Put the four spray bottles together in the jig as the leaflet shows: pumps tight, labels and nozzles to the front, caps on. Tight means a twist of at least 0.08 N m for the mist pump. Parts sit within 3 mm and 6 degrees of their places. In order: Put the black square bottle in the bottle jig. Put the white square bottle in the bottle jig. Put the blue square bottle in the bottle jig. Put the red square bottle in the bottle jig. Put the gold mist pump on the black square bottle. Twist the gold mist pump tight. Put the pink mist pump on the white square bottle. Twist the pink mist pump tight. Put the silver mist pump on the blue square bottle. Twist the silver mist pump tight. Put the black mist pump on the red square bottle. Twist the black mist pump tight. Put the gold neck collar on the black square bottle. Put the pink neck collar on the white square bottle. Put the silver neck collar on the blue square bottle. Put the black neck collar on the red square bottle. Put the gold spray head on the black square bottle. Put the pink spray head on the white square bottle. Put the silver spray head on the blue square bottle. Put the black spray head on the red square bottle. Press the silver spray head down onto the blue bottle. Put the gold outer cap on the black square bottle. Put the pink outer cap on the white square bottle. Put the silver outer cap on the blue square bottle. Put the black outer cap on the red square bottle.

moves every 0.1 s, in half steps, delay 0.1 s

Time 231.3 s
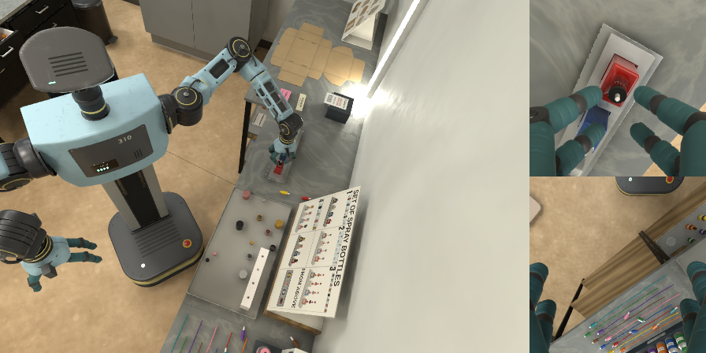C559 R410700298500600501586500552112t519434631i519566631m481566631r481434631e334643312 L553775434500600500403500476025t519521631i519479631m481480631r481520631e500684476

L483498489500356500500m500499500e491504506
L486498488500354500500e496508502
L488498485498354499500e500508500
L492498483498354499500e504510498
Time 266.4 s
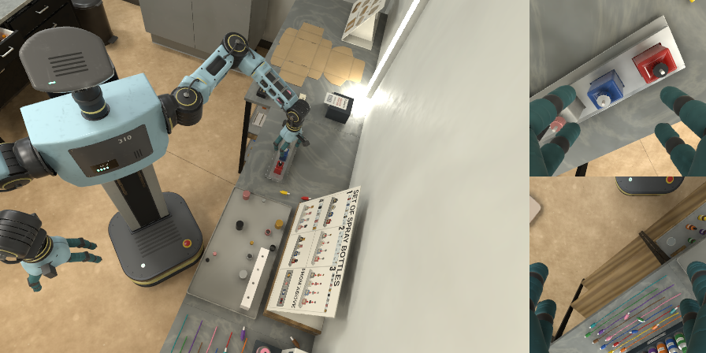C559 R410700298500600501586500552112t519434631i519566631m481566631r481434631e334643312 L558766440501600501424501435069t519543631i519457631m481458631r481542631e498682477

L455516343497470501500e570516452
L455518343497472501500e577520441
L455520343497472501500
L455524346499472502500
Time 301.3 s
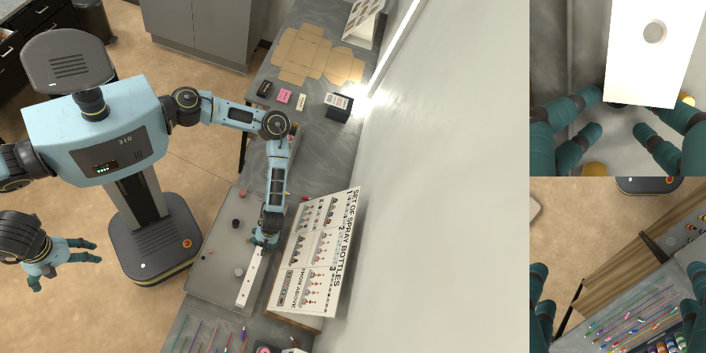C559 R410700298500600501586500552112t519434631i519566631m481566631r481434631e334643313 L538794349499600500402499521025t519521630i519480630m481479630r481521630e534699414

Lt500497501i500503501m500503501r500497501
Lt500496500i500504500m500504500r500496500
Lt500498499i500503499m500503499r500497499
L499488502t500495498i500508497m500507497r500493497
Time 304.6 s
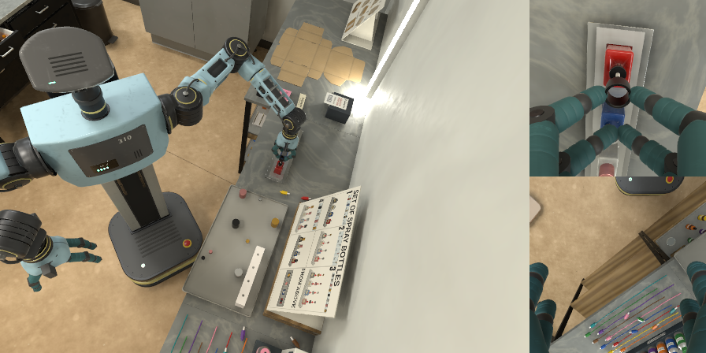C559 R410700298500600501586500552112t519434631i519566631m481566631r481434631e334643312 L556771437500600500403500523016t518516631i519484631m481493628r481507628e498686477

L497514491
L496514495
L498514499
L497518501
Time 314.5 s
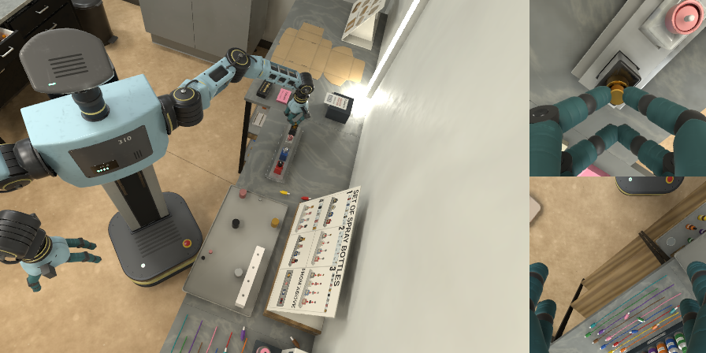C559 R409700298500600501586500552112t519434631i519566631m481566631r481434631e334643312 L571776489501600500407501462007t518511629i519488630m481495628r481505628e500695476

L499504502
L499502502
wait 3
L497502501t500492497i500515493m500510495r500490495
Lt500501500i500501500m500499500r500499500
Lt500502500i500498500m500498500r500502500
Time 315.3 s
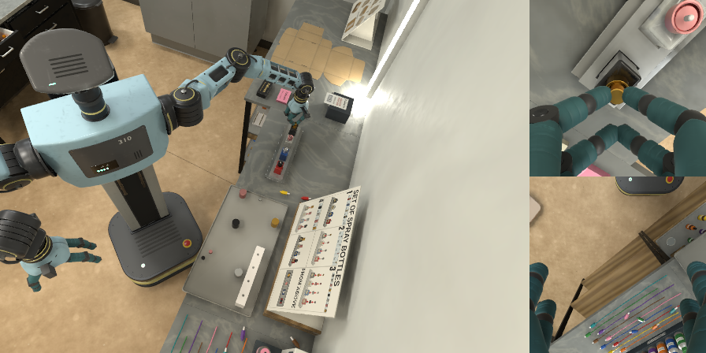C559 R409700298500600501586500552112t519434631i519566631m481566631r481434631e334643312 L571776489500600500407500462008t518511630i519487630m481494628r481506628e500695476

L497498501t500504500i500496500m500496500r500504500
L499486502t500511500i500490500m500488501r500513501
L499472502500496500500t500519501i500480500m500480502r500521502
L494474498500474500500t500515501i500485500m500481502r500519502e494494506
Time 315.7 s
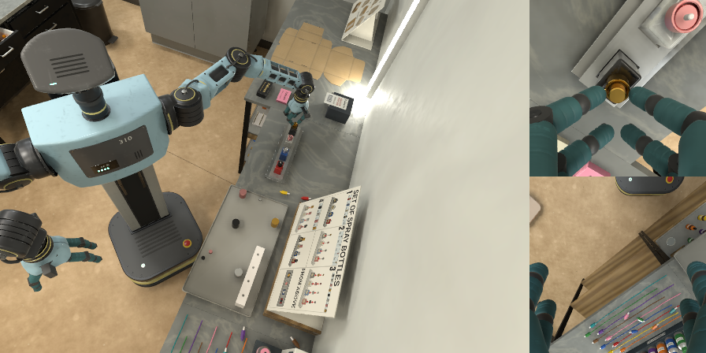C559 R410700299500600500586500552112t519434631i519566631m481566631r481434631e334643312 L571775489500600500407500462023t518520630i519480630m481486629r481514629e500695476

L489484495500444500500t500508501i500492501m500487502r500513502e488496507
L487494491500410500500i500498500m500493501r500507501e488496507
L485498486500384500500e486496507
L485498483500370500500m500498500r500502500
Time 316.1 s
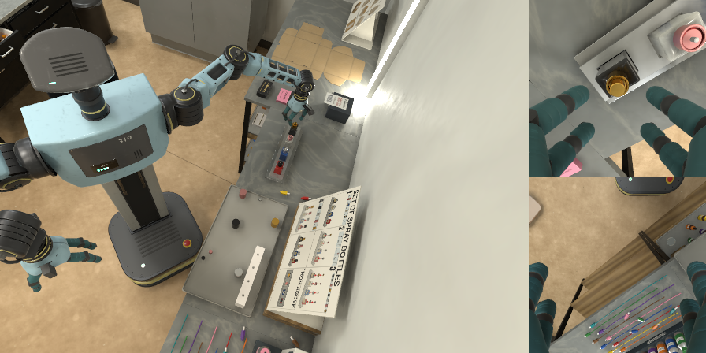C559 R410700298500600500586500552112t519434631i519566631m481566631r481434631e334643312 L570772488500600500426500433046t518531631i519469631m481471631r481529631e498693477

L487498480500362500500
L493498478500360500500m500499500r500501500
L495498478500360500500e502496501
L501498477500360500500e501496498
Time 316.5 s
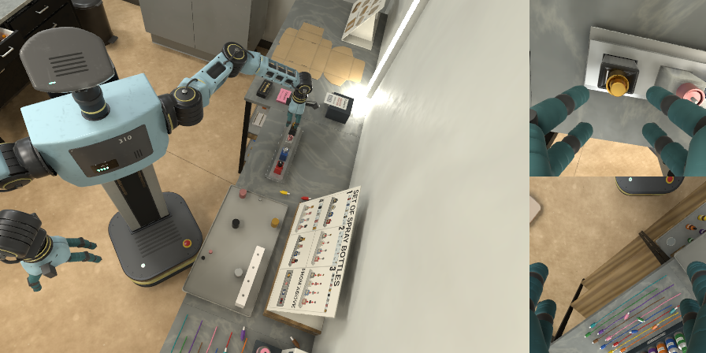C559 R410700298500600500586500552112t519434631i519566631m481566631r481434631e334643312 L568772485500600500496500400046t518531631i519469631m481469631r481531631e496691478

L505498477500360500500e505498496
L510498481500360500500e512498493
L514498483500360500500e515496491
L516498487500360500500e518500490
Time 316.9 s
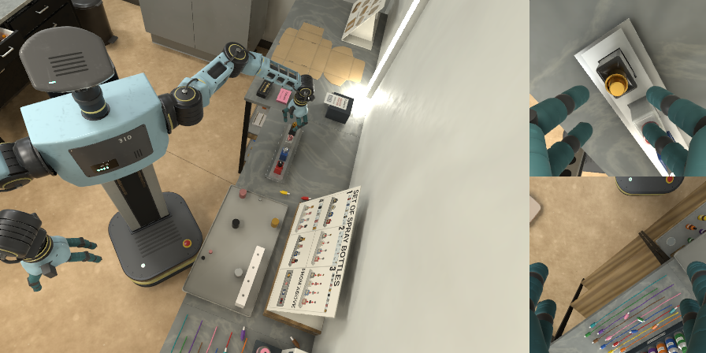C559 R410700299500600500586500552112t519434631i519566631m481566631r481434631e334643312 L569772481499600500570500429046t518531631i519469631m481469631r481531631e497691477

L518498490501360498500e519496489
L519498496501360498500e522500488
L521498502500360500500e522500485
L518498505500360500500e526504486
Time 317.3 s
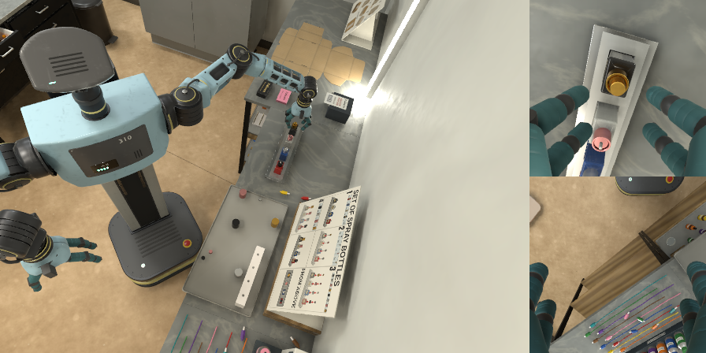C559 R410700298500600500586500552112t519434631i519566631m481566631r481434631e334643312 L573772480500600500600500503046t518531631i519469631m481469631r481531631e501691475

L519498508500364500500
L515498510500378500500
L511498509501400498500
L504498508501436498500
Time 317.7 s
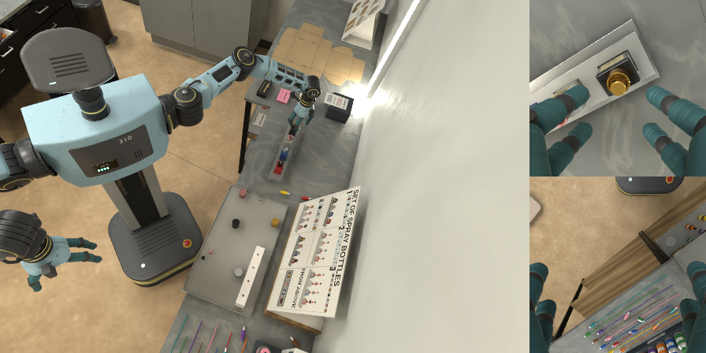C559 R410700298500600501586500552112t519434631i519566631m481566631r481434631e334643312 L576772481500600500570501571046t518531631i519469631m481469631r481531631e505691473

hold
hold
hold
hold
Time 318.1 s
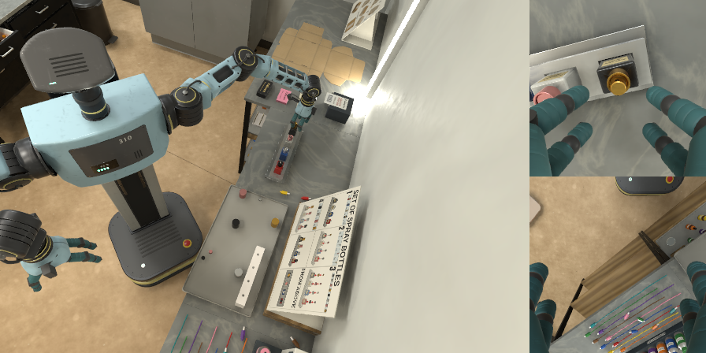C559 R410700298500600501586500552112t519434631i519566631m481566631r481434631e334643312 L577772482500600500555500584046t518531631i519469631m481469631r481531631e505690472

L498498499500500500500
hold
L497494498500502500500t500507500i500493500m500492500r500508500
L494484494500508500500
L488476478500524500500t500506500
L480470454500548500500e475486517
L470472430500574500500e471484522
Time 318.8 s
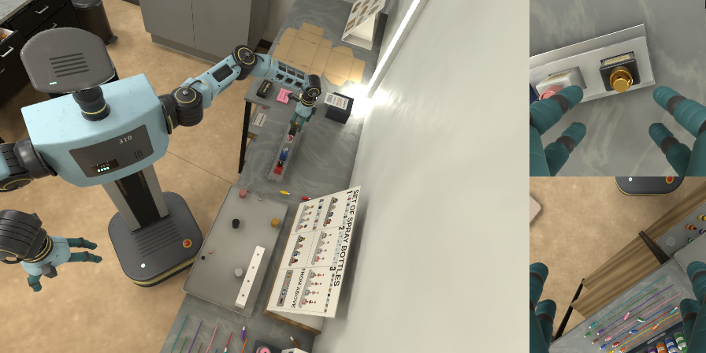C559 R410700298500600501586500552112t519434631i519566631m481566631r481434631e334643312 L576770481500600500559500581058t518538631i519463631m481463631r481538631e505689473

L461478407500600500500e468488520
L453486393499616502500e471488515
L449492385499624502500e478490512
L448496382499628502500e486492507
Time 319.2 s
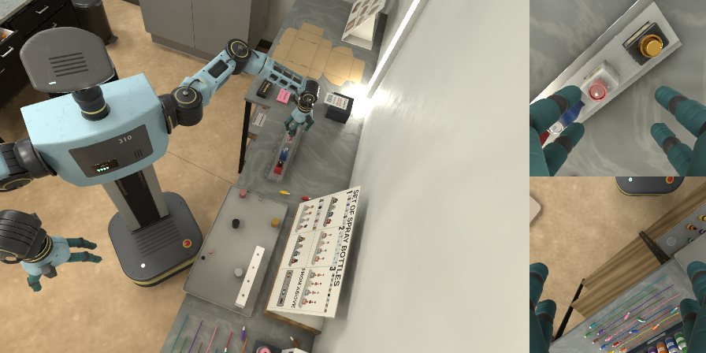C559 R410700298500600501586500552112t519434631i519566631m481566631r481434631e334643312 L571767467500600501591499542060t518538631i519462631m481461631r481539631e499687477

L446500383499628502500e493492503
L443504383499630502500e500494500
L441506382499630502500e508494496
L440508384499630502500e514496493
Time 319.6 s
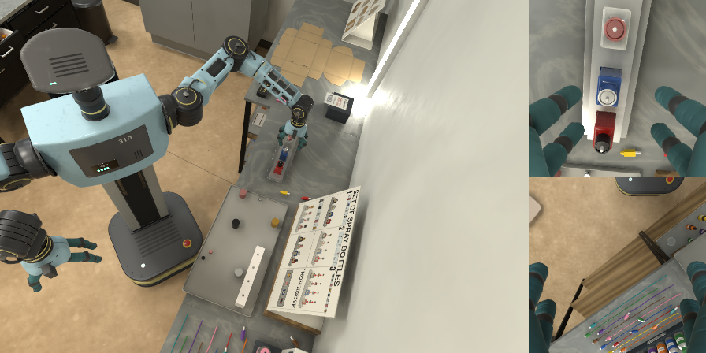C559 R410700298500600501586500552112t519434631i519566631m481566631r481434631e334643312 L563767447500600501595500469060t518538631i519462631m481461631r481539631e497685477

L440510384498630503500e522498488
L439512386498630503500e531502482
L436512386499628502500
L435512388497628501500
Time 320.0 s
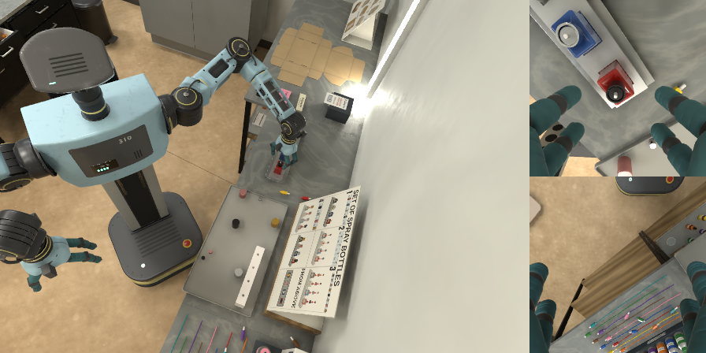C559 R410700298500600501586500552112t519434631i519566631m481566631r481434631e334643312 L553768427500600501548501412060t518538631i519462631m481461631r481539631e501685475

L435514388497628501500
L434516389499628502500e555508460
L431516390499628502500e560514446
L430516392499628502500e563516441
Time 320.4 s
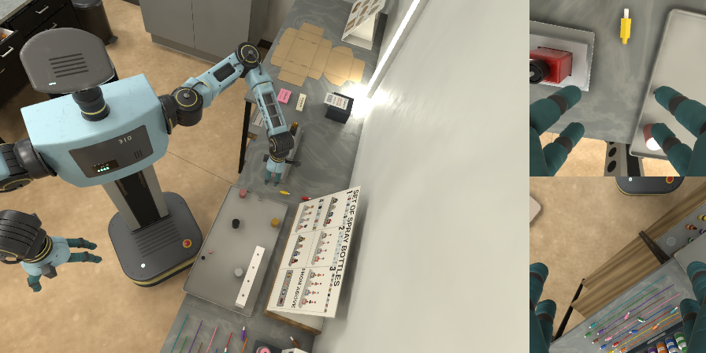C559 R410700298500600500586500552112t519434631i519566631m481566631r481434631e334643312 L543771408500600501475501403060t518538631i519462631m481461631r481539631e509685469

L429516393499628502500e564516432
L429518393499628502500
L426518394499628502500
L426518394497628501500
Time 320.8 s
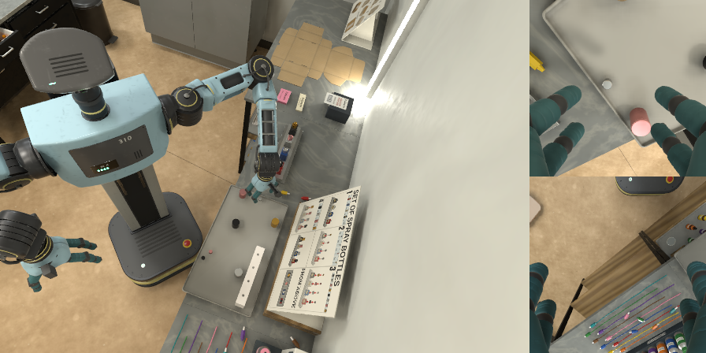C559 R410700298500600500586500552112t519434631i519566631m481566631r481434631e334643312 L531774390500600501415501447060t518538631i519462631m481461631r481539631e520687458

L425520396497628501500
L422520396497628501500
L421522398499628502500e538526377
L421522398499628502500
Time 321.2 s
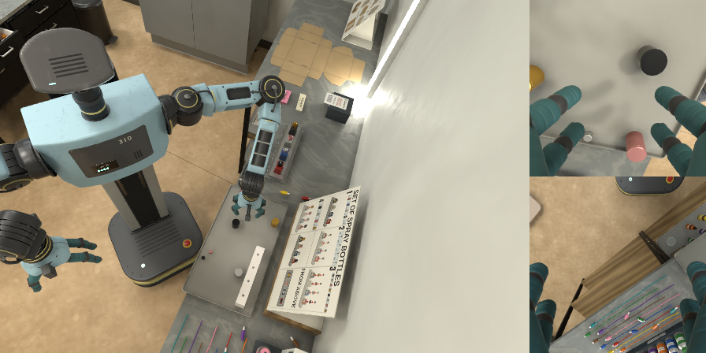C559 R410700298500600500586500552112t519434631i519566631m481566631r481434631e334643312 L519778372500600501402500519060t518538631i519462631m481461631r481539631e530692441

L420522399499628502500
L419524401499626502500
L418526403497626501500
L422526411497616501500e487520379
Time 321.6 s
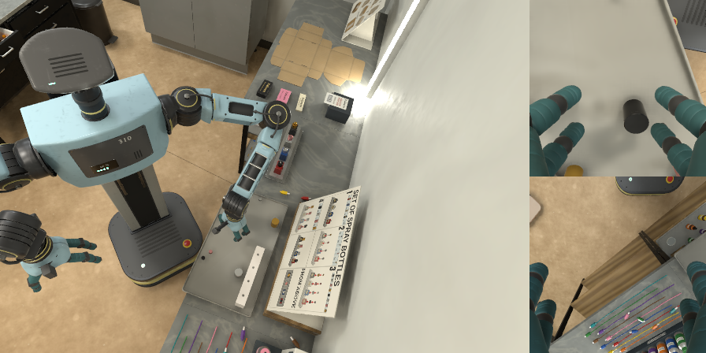C559 R410700298500600500586500552112t519434631i519566631m481566631r481434631e334643312 L506782354500600501441499581060t518538631i519462631m481461631r481539631e534697418

L432526422497602501500e481514391
L449526443497576501500
L469528467498546499500
L485524486498522499500
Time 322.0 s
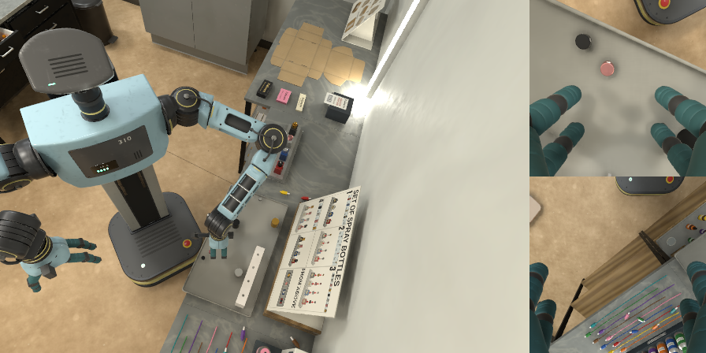C559 R409700298500600501586500552112t519434631i519566631m481566631r481434631e334643312 L495787340500600501499499600060t518538631i519462631m481461631r481539631e531700399

L495514497
hold
L499500502499500502500
hold
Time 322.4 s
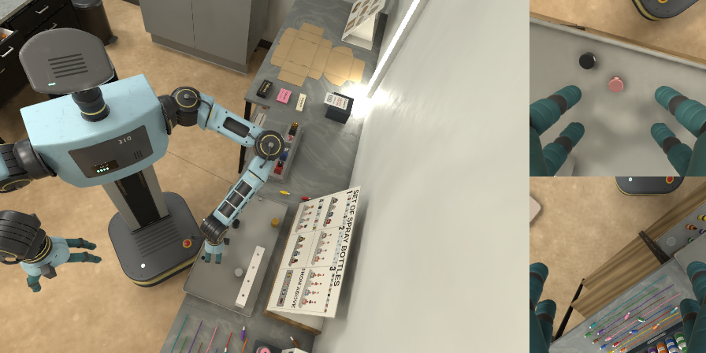C559 R409700298500600501586500552112t519434631i519566631m481566631r481434631e334643312 L493790338500600500509500600060t518538631i519462631m481461631r481539631e530701396

hold
L500512500500500500500t500494500i500506500m500506500r500494500
L501524498t500488500i500512500m500512500r500488500
L501530498t500488500i500512500m500512500r500488500
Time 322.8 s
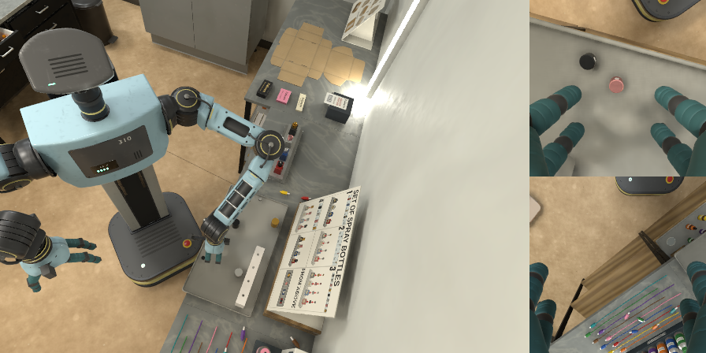C559 R409700298500600501586500552112t519434631i519566631m481566631r481434631e334643312 L493790338500600500509500600058t518537631i519463631m481462631r481538631e530701396

L500528500t500488500i500512500m500512500r500488500
Lt500487500i500512500m500512500r500488500
L499508502t500487500i500512500m500512500r500488500
Lt500489500i500512500m500512500r500488500
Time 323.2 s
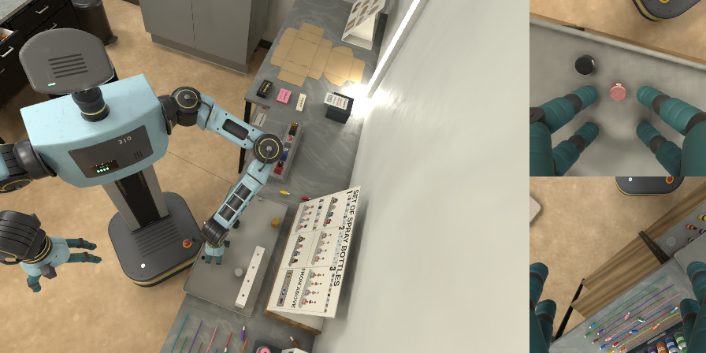C559 R409700298500600501586500552112t519434631i519566631m481566631r481434631e334643312 L493795338500600500509500600028t518521631i519477631m481477631r481523631e529704395

Lt500493499i500505500m500505500r500495500
Lt500495499i500505500m500505500r500495500
Lt500495498i500505498m500505498r500495498
Lt500489495i500515493m500514494r500486494
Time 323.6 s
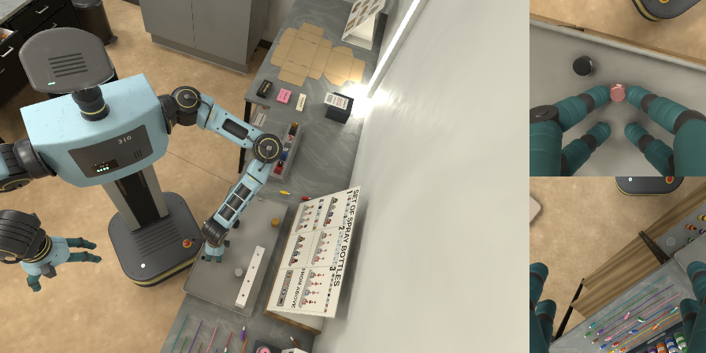C559 R409700298500600501586500552112t519434631i519566631m481566631r481434631e334643312 L493795338500600500509500600012t518514632i519486631m481486631r481514631e529704395

L500500500t500483492i500523488m500521489r500479489
L499488502i500523488r500482490
L501472506500494500500t500484493i500524488m500516491r500484491
L515454522500472500500i500524487
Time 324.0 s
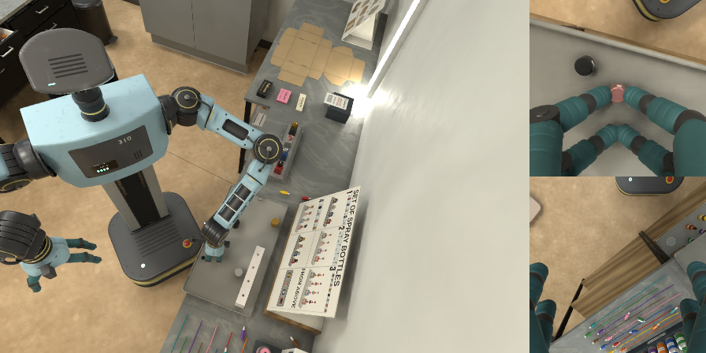C559 R409700298500600501586500552112t519434631i519566631m481566631r481434631e334643312 L493795338500600500509500600008t518512630i519488630m481495628r481505628e529704395

L531444540500442500500
L549444564500410500500
L561448578500386500500
L569454588500372500500
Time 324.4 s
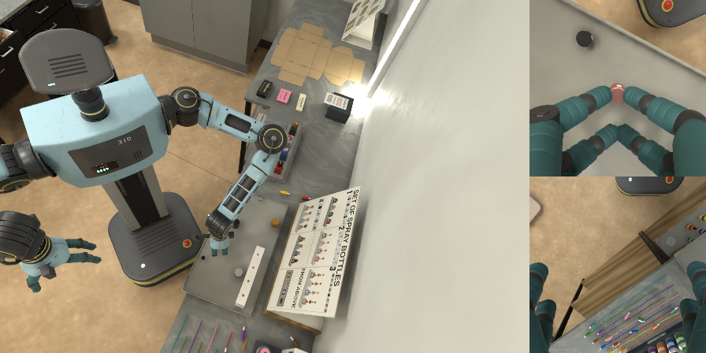C559 R409700298500600501586499552112t519434631i519566631m481566631r481434631e334643312 L497787343500600500481500598007t518511630i519488630m481495628r481505628e532700404

L571462592501366498500
L570466594503364499500
L569470596503364499500
L568474597502364501500
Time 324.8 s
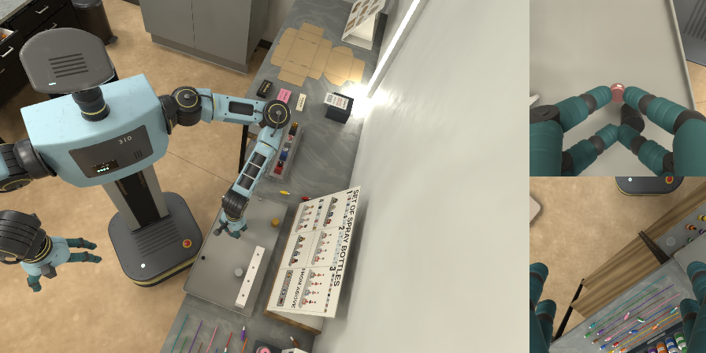C559 R410700298500600501586500552112t519434631i519566631m481566631r481434631e334643312 L509780358500600499419500559007t518511630i519488630m481495628r481505628e534696425

L566476596500364500500
L566478596501364498500
L566478596503364499500
Re504500498 L565480598503364499500e449476591
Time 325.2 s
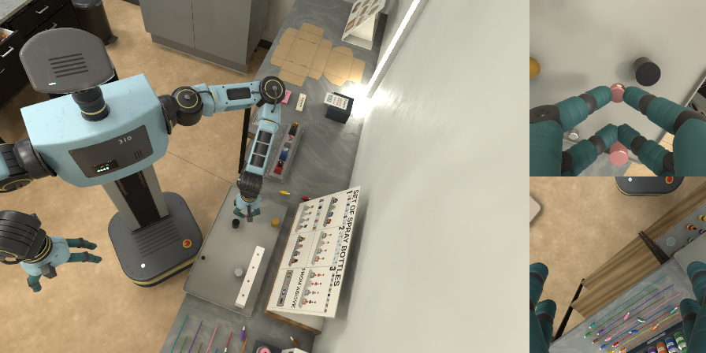C559 R410700298500600501586500552112t519434631i519566631m481566631r481434631e334643312 L520775374500600499401499483007t518511630i519488630m481495628r481505628e528691445

L563480597503364499500e446480586
L560482597500364500500e441482576
L560484597500364500500e442486570
L559486599501366498500e442488562
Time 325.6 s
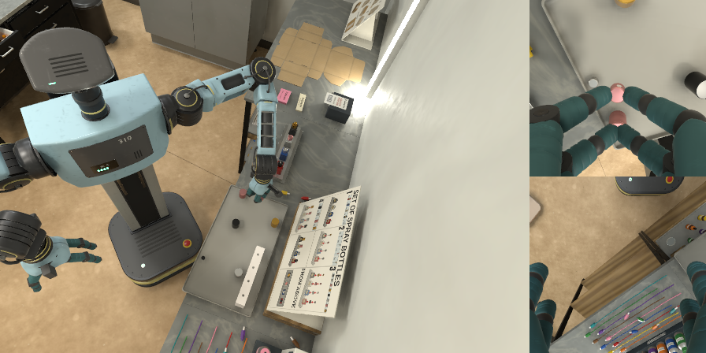C559 R410700298500600501586500552112t519434631i519566631m481566631r481434631e334643312 L532772390500600500443499418007t518511630i519488630m481495628r481505628e519687460

L560486597503366499500e446492553
L559486599503366499500e449494545
L559486599501364498500e449496541
L558488601501364498500e457496532
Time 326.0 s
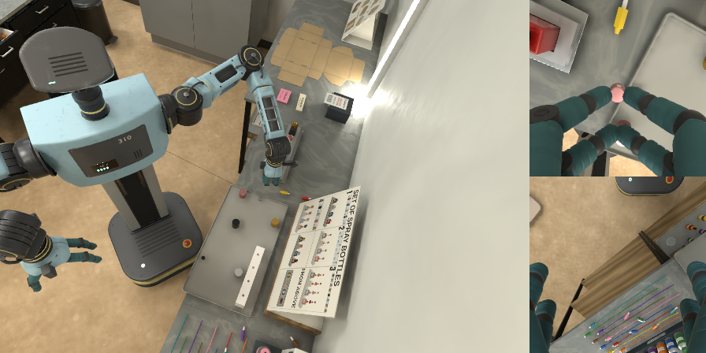C559 R410700298500600501586500552112t519434631i519566631m481566631r481434631e334643312 L542770407500600500519500402007t518511630i519488630m481495628r481505628e510685469

L555488601500364500500e462498525
L555490601500366500500e466500523
L555492601500366500500e472502517
L555492601503364499500e480506513
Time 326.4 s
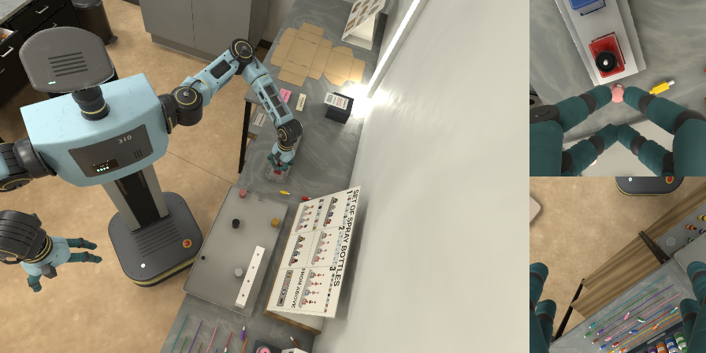C559 R410700298500600501586500552112t519434631i519566631m481566631r481434631e334643312 L552768424500600499583500445007t518511630i519488630m481495628r481505628e502685475

L554494603503364499500
L553494602503364499500
L552496603501366498500t500486494m500515492r500485492e496502502
L552500603501366498500e503508499
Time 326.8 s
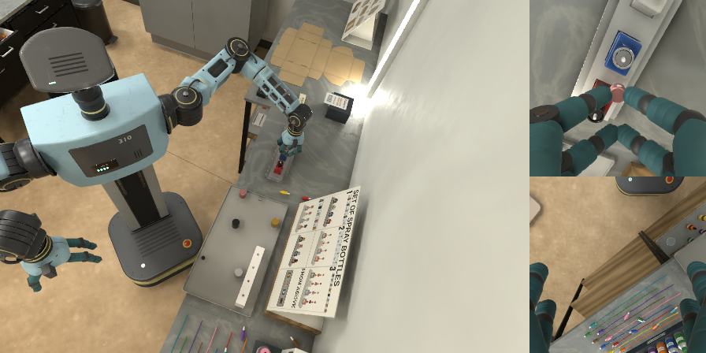C559 R410700298500600501586500552112t519434631i519566631m481566631r481434631e334643312 L561767441499600500598501521007t518511630i519488630m481495628r481505628e499685476

L548504601501368498500e507512497
L542508592501380498500e516510494
L536514579503398499500e518512488
L524520554503430499500
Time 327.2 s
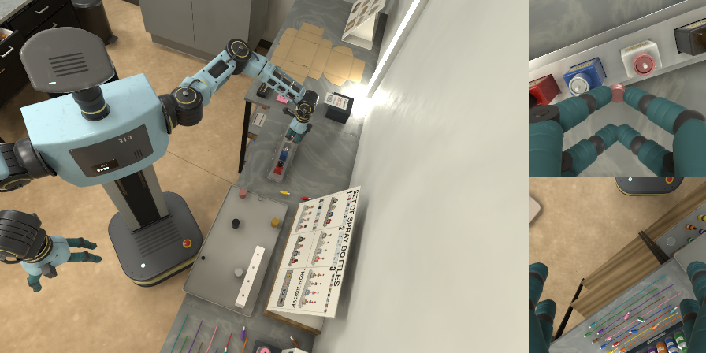C559 R410700298500600501586500552112t519434631i519566631m481566631r481434631e334643312 L570768458500600499556501583007t518512630i519488630m481495628r481505628e500687476

L513524530503458499500
L506518513
L501510506501494498500
hold
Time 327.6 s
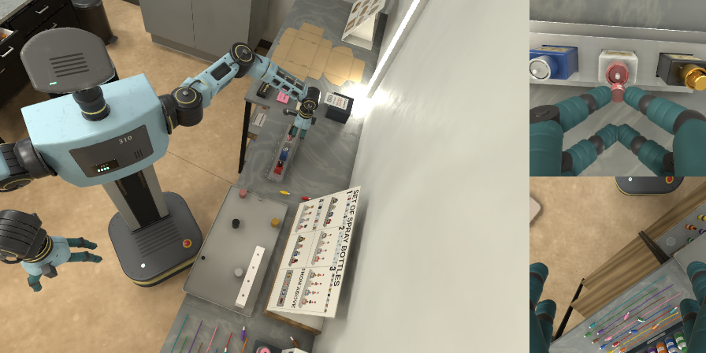C559 R410700298500600501586500552112t519434631i519566631m481566631r481434631e334643312 L573772465499600500527500596007t518512630i519488630m481495628r481505628e503688474

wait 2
L497498501
hold
L494498498
hold
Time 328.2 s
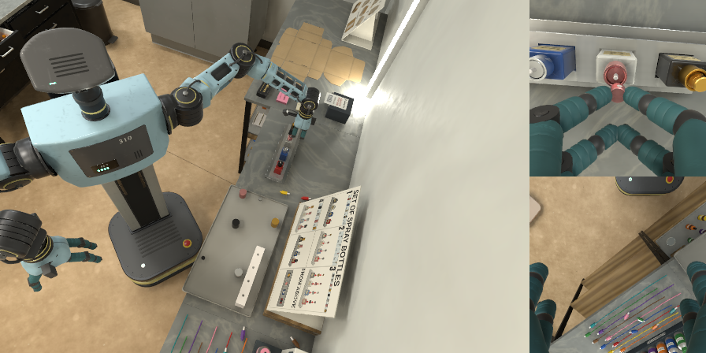C559 R410700298500600501586500552112t519434631i519566631m481566631r481434631e334643312 L574772465500600500526500596007t518512630i519488630m481495628r481505628e503688474

L497498498
hold
hold
L493502503500488500500
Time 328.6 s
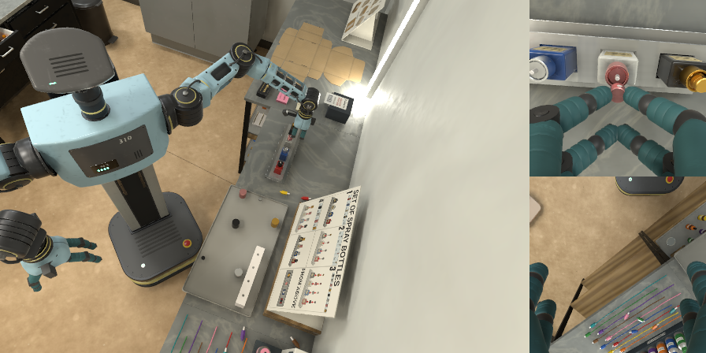C559 R410700298500600501586500552112t519434631i519566631m481566631r481434631e334643312 L573772465500600500526500596007t518512630i519488630m481495628r481505628e503688474

L487504506500476500500
L486504507500474500500
L488504507500482500500
L493506503500490500500
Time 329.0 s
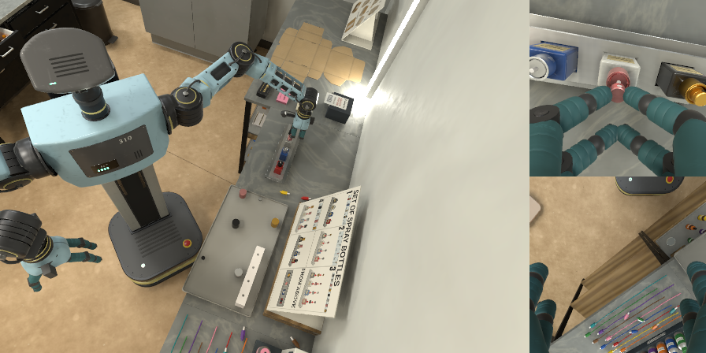C559 R410700298500600501586500552112t519434631i519566631m481566631r481434631e334643312 L572773466500600500515500599007t518512630i519488630m481495628r481505628e502688475

L496506502
L497510501
L498512499
L498514499
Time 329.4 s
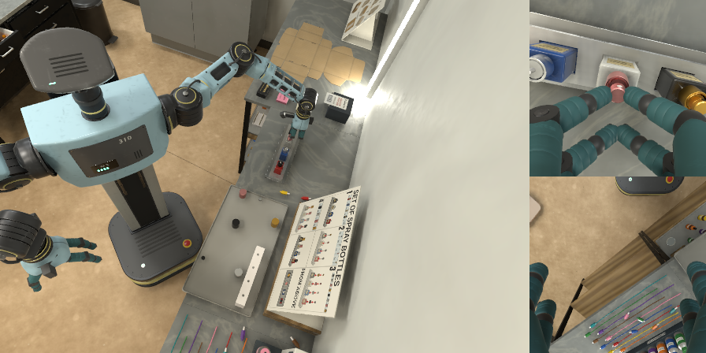C559 R410700298500600501586500552112t519434631i519566631m481566631r481434631e334643312 L571774466500600500512500599007t518512630i519488630m481495628r481505628e502688475

L498516499
L497516501
Li500524487
L500504500
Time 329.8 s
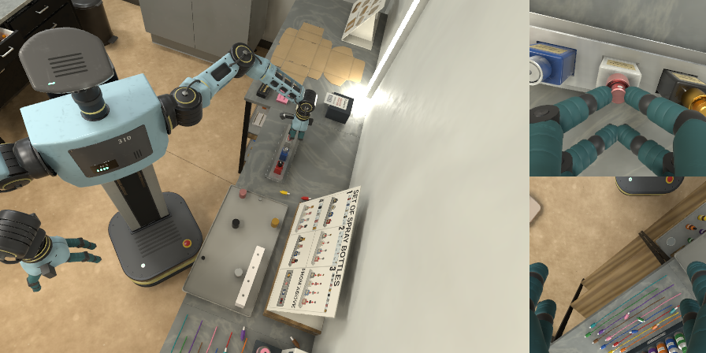C559 R409700298500600501586500552112t519434631i519566631m481566631r481434631e334643312 L571776466500600500512500599007t518512630i519489630m481495628r481505628e503688474

L500500500t501485493i500524486m500516491r500484491
hold
hold
L497500501t500484493i500525486r500483490
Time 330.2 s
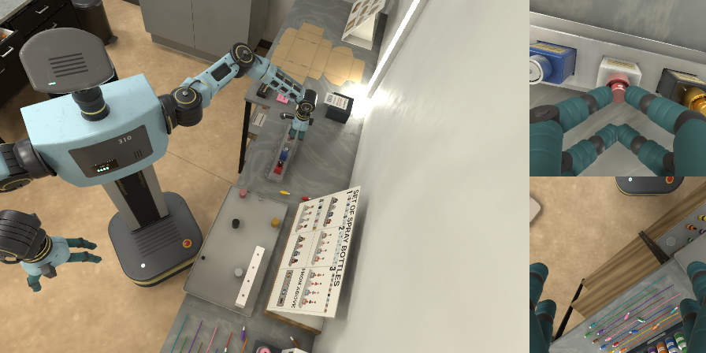C559 R409700298500600501586500552112t519434631i519566631m481566631r481434631e334643312 L572776466500600500512500599007t519512631i519489630m481495628r481505628e503688474

Lm500517490
hold
Lt500483493
Lt500491497i500513494m500509496r500491496
Lt500500499i500501500m500499500r500499500
L497498501t500502500i500498500m500498500r500502500
Lt500504500i500496500m500496500r500504500
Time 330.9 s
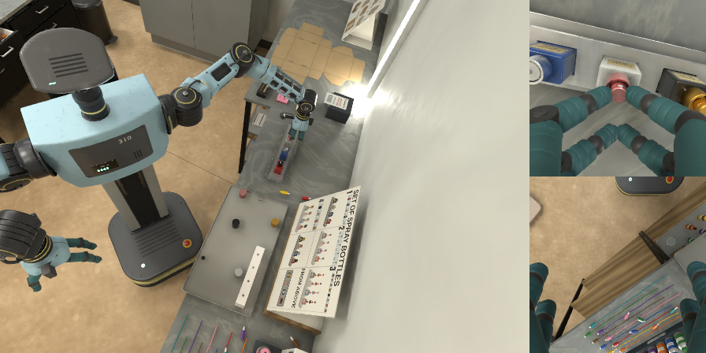C559 R410700298500600501586500552112t519434631i519566631m481566631r481434631e334643312 L572776466500600500512500599010t519514631i519488630m481493628r481506628e503688474

L497492501t500510500i500489500m500489501r500512501
L497482501t500523499i500475500m500475502r500525502
L493466493500506500500t500521500i500478501m500474502r500527502e485496509
L485448478500516500500m500480501
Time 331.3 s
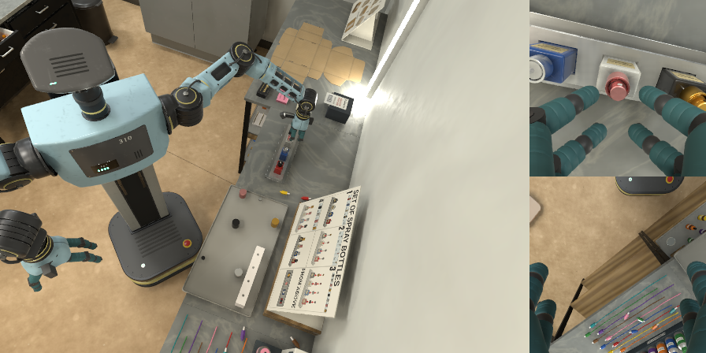C559 R410700298500600501586500552112t519434631i519566631m481566631r481434631e334643312 L571774466500600500513500599042t519530631i519472631m481478630r481522630e502688475

L473442451498534499500m500489501r500511501
L456450418500558500500
L441466389500578500500m500497500r500503500e482484510
L432484371500590500500i500499500e489490505
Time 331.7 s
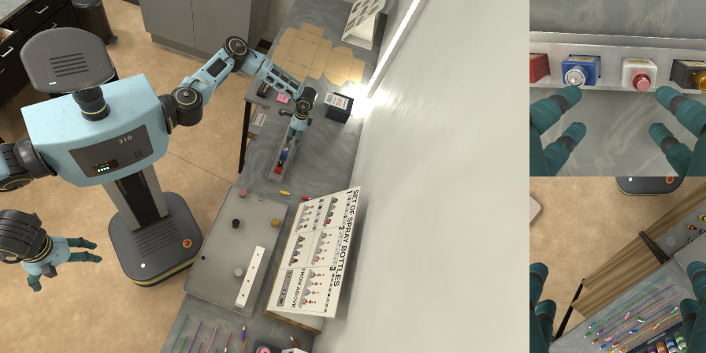C559 R410700298500600500586500552112t519434631i519566631m481566631r481434631e334643312 L567765457500600500534499594060t519539631i519462631m481463631r481537631e498685477

L427500363499596502500e504496498
L425512362499598502500e514498493
L425520362499598502500e530502484
L424528364499596502500
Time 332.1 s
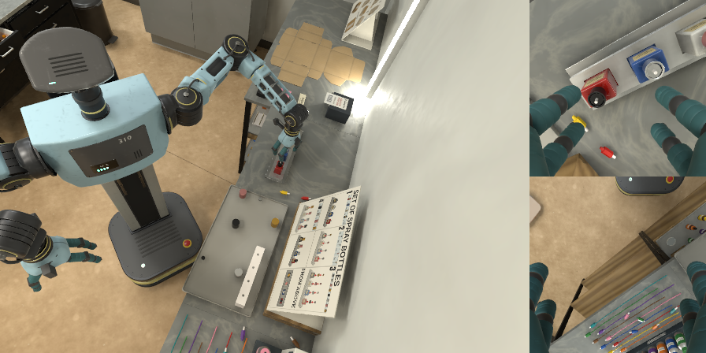C559 R410700298500600501586500552112t519434631i519566631m481566631r481434631e334643312 L555766434501600501578499562061t519539631i519462631m481462631r481539631e498683477

L426534365499594502500
L427542368499594502500
L429552372499592502500
L431562376498588503500
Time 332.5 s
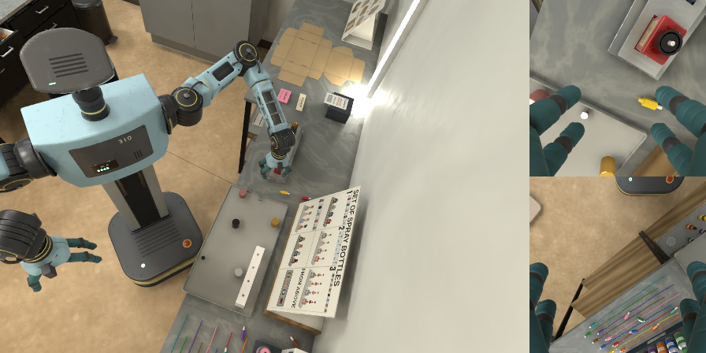C559 R410700298500600500586500552112t519434631i519566631m481566631r481434631e334643312 L544772412501600501599499512061t519539631i519462631m481462631r481539631e507684472

L440568391497576501500
L451574415497560501500
L465568444497540501500
L480556472
